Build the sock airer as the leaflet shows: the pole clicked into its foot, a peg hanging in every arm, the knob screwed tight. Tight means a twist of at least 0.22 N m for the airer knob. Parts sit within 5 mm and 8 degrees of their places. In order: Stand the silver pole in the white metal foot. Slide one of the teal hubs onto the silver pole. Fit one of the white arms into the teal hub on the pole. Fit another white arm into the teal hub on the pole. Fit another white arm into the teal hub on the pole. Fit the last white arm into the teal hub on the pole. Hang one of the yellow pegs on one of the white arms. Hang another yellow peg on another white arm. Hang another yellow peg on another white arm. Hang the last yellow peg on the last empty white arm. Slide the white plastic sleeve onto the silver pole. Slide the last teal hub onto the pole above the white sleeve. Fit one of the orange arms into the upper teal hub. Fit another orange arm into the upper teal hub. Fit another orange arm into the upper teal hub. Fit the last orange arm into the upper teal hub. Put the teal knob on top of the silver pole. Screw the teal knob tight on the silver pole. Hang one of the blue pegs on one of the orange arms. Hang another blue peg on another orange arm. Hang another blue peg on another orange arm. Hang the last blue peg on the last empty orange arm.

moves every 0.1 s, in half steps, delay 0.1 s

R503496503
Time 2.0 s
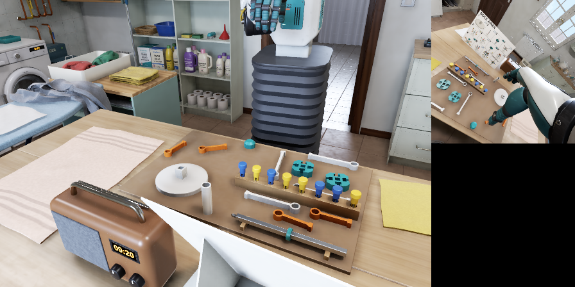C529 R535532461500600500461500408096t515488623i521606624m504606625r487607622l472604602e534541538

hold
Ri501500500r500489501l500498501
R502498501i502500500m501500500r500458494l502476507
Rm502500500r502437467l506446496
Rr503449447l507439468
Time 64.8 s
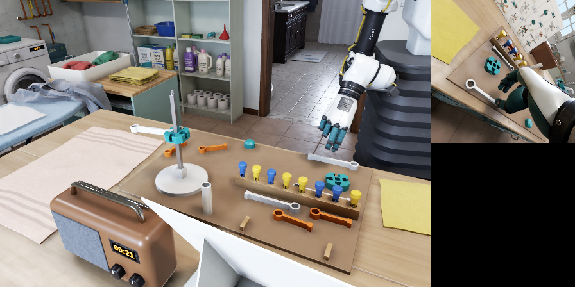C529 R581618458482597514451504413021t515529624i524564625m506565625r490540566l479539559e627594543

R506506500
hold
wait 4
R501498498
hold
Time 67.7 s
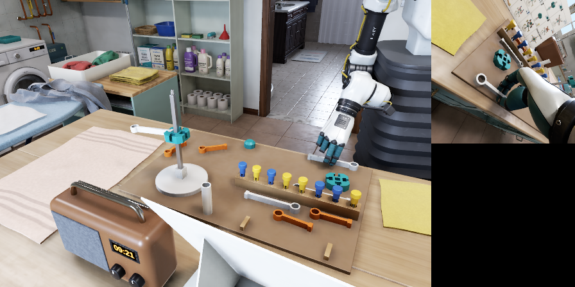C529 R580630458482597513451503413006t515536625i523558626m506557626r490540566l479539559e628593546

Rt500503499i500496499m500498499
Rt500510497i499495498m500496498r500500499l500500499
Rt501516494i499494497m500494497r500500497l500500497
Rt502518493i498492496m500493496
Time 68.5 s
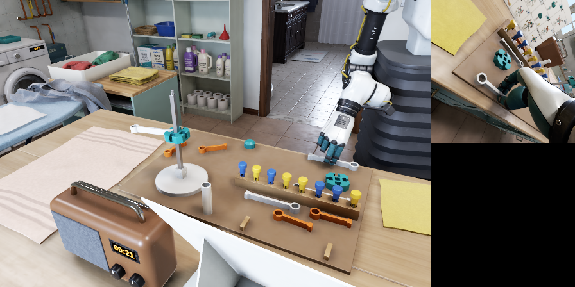C529 R580630458482597513451503413003t515538624i523556626m506556625r490540561l479540556e628593546

R501502502r500500497l500500498
R501486502
R501466498r500501498l500500498
R494448486t502514495i499492497m500493497
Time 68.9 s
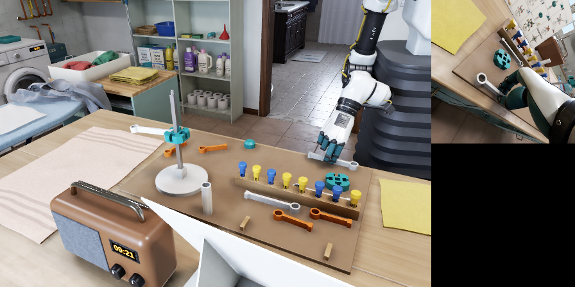C529 R580628458482597514451504413003t515538624i523556626m506556625r491540558l479540553e628593546

R485438473498500499500t501511496i499493497m500494497l500501498
R465436452496500499500r499501499
R445434433494500498500m500494498
R426434421492500498500t502512496i499494498r499501499l500501499
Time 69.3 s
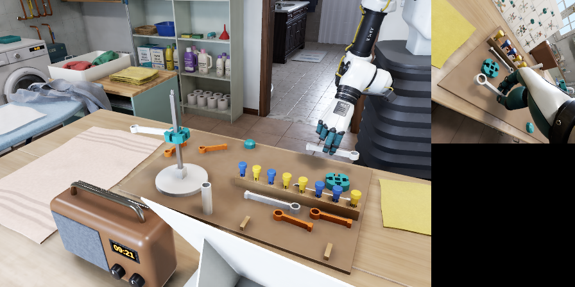C529 R573615450483598512451502413003t515537624i524555625m506556625r490541557l479541551e615594537

R412430419489500497500
R403432428489500497500t502514496m499493497r500502499
R400434442488500498500t502515494i498492497m499493496
R395434453486500498500t502517494m499492496
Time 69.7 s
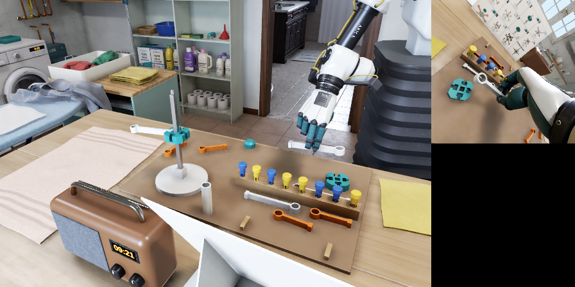C529 R553602435485599504451497413003t516538624i524556626m506556625r490543556l478542551e587584527

R391434460484500497500i498491497
R389436466484500497500
R391440473485500495500
R384444481487500496500
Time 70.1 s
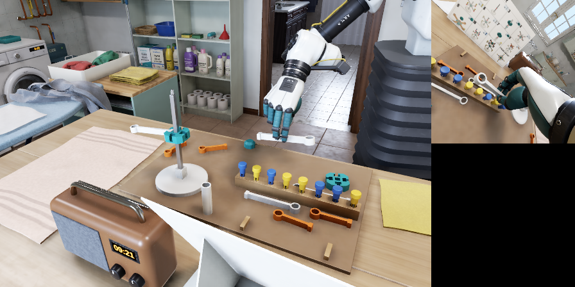C529 R530590428488599495451489414003t516538624i524555626m506555625r490543556l478542551e565565528

R377446492486500498500
R374450501486500498500
R373452512488500498500
R377464521490500499500
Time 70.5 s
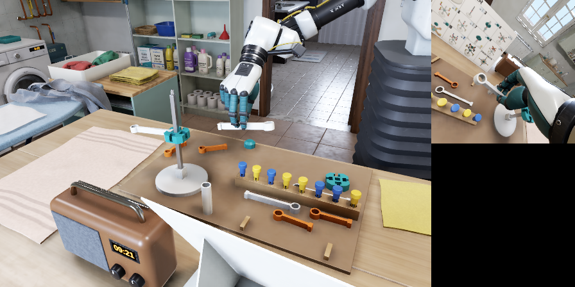C529 R504580427491599486450483415003t516538624i524555626m506555625r490543556l478542551e555550527

R390482525492500500500
R422506524494500500500
R452524519496500501500
R481534513
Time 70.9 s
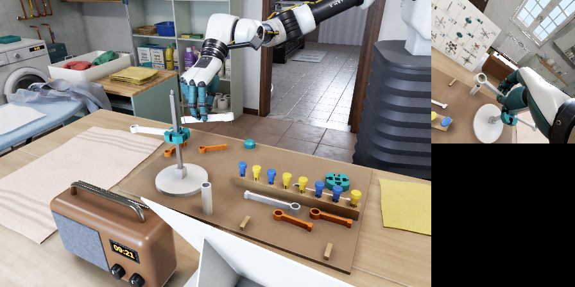C529 R486580432492598481450480416003t516538624i524555626m506555625r490543556l478542551e554547523

R498534506
R506522502t502512496i498494497m500494497
hold
R504498501499500502500
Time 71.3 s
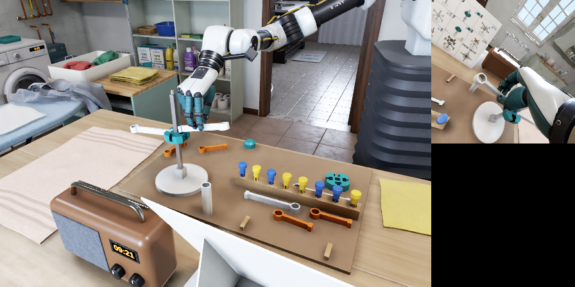C529 R486585433492598481450480416003t516537624i524556625m507555625r490543556l478542551e555549523

Ri499493498
hold
R503496503499498502500
R504498507501494504500
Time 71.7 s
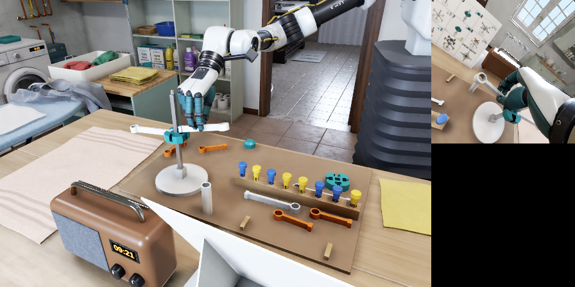C529 R486585433491598481451479416003t516537624i524556626m507555625r490543556l478542551e555549523

R505500510501494504500
R506504508
R503506503
R501502502
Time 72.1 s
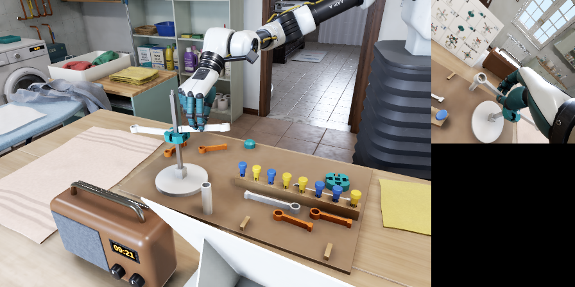C529 R486587434490598481453478414003t516537624i524556626m507555625r490543556l478542551e554548525

hold
R501498502501500502500
R504502501503500509500
R508508500509500517500
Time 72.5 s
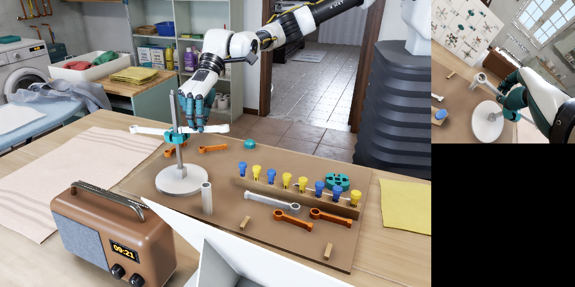C529 R485587434487597482454478414003t517537624i525556626m507555625r490543556l478542551e555549525

R513512500512500522500
R513514500512500522500
R510510501509500517500
R507502504508500509500
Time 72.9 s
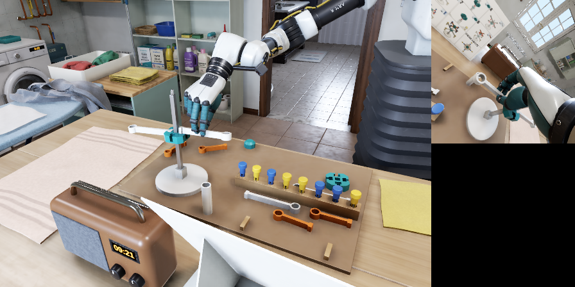C529 R487590434473596490457478412003t516537624i525556626m507555625r490543556l478542551e557553526

R503500503511500499500
R500500500519500491500
R497500495527500485500
R497500491532498485500t501515495i498492497m499493497
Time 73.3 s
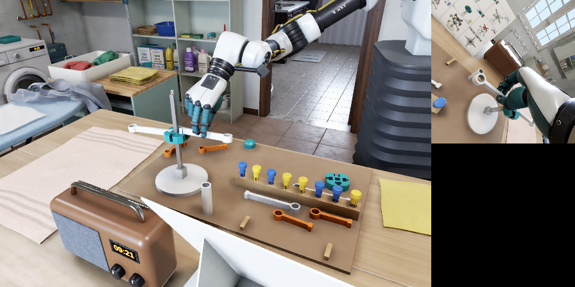C529 R487591434478598501456491410003t516537624i525556626m507556625r490543556l478542551e559556516

R499502491525498487500t501516494m499492496
R502502494t501517494i497491496
R502500501504500499500t502514495i498492497m499493497
Rt501513496i498493498m499494498
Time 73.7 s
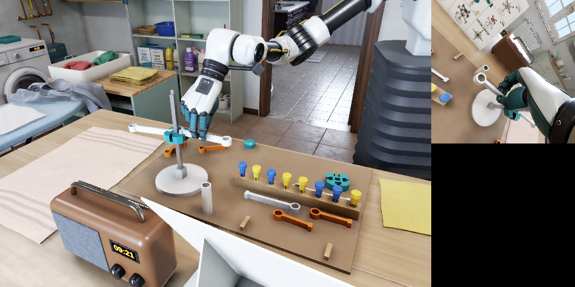C529 R487592433484598512457504410003t516538624i524556626m507555625r490543556l478542551e561556505

Rt501512496m499495498
Rt501514495m499494497
Rt502515495i498492497m499493497
R502498501t502517494i498491496m499492496
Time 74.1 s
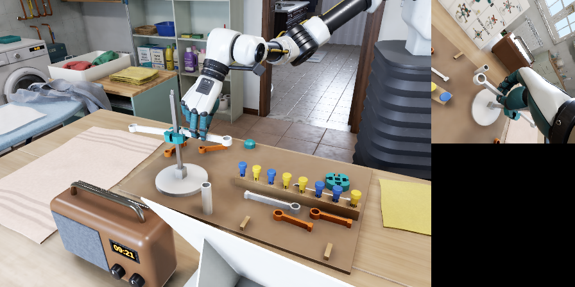C529 R487592433484598513457504410003t516537624i524556626m506555625r490543556l478542551e561556504

R501500502
R501504504
R501506504
R501506502
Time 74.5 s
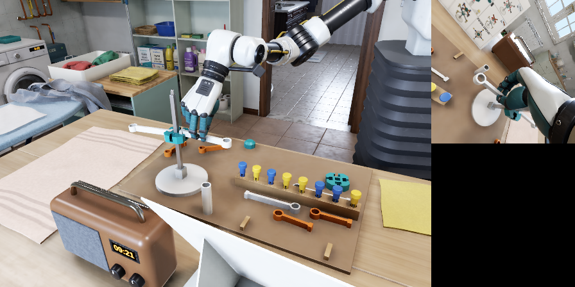C529 R487593433483598513457504410003t516537624i524555626m506555625r490543556l478542551e561556504

R501504502
R501502502
R501500502
hold
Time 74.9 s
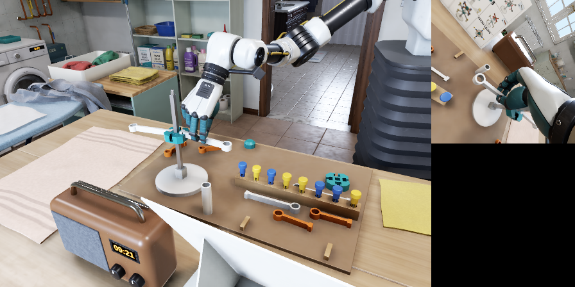C529 R487594433483598513457504410003t516537624i524555626m506555625r490543556l478542551e561556504

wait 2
R501498502
R500498500
R502498501t500517494m500493497
hold
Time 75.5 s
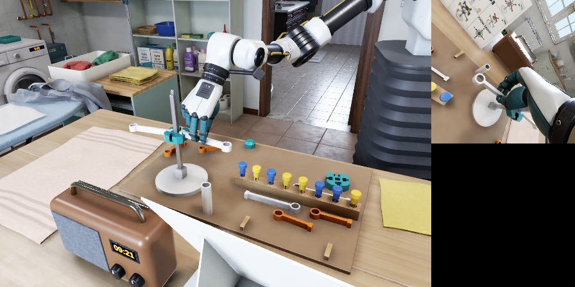C529 R487594433483598513457504410003t516537624i524556626m506555625r490543556l478542551e561556503

R503498505
hold
hold
R501496504
